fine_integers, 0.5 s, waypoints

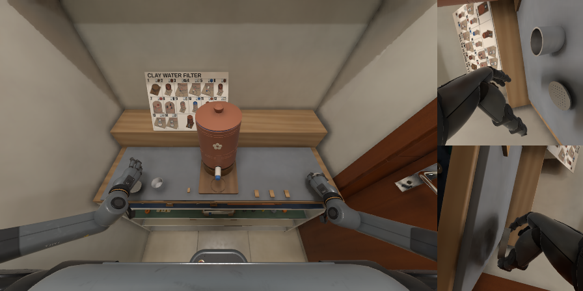R 465 -512 57, 58 -67 -46, 79 61 12, 43, tips 17 8 124, 27 89 125, 6 45 64, -14 43 56. L 456 417 130, 51 70 -50, -84 52 -12, 96, tips 17 13 122, 29 -106 123, 6 -107 124, -18 -106 121. Base. Head 0 50. Camera 127 0 726, 64 0 -77, 0 -100 0
46495,-51188,5733,9835,18304,-4451,4268,1714,770,12366,2740,8904,12530,560,4473,6361,-1359,4321,5639,45641,41737,12970,-11030,18262,4771,9600,1701,1277,12155,2902,-10558,12334,560,-10715,12436,-1794,-10639,12097,0,0,0,0,8725

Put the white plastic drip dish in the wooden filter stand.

46191,-48697,6693,9741,18265,-4165,2748,1834,2670,12265,2596,7111,12481,560,4429,6386,-1351,4330,5641,45642,41742,12968,-11030,18262,4771,9600,1709,1295,12149,2898,-10576,12321,560,-10731,12434,-1762,-10627,12100,0,1,-2,27,8724
